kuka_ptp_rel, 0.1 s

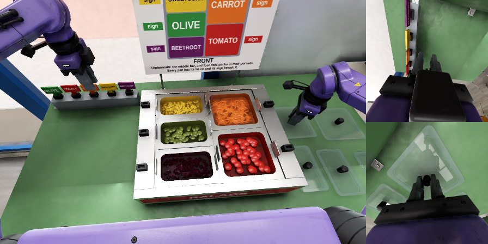R joints 116 84 53 103 62 95 -70, 446 -456 809, -1 0 -100, 87 -50 -1, 21. L joints 109 53 82 95 -38 -119 -8, 527 258 972, 1 0 -100, -100 0 -1, 21. Torso joints 658. Base. Head -4 58. Camera 119 -5 1360, 53 -4 -85, -7 -100 0

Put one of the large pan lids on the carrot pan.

R: PTP_REL {A1 0.57, A2 0.19, A3 0.25, A4 0.16, A5 -0.32, A6 1.05, A7 -0.47}
R: GRIP(0.5)
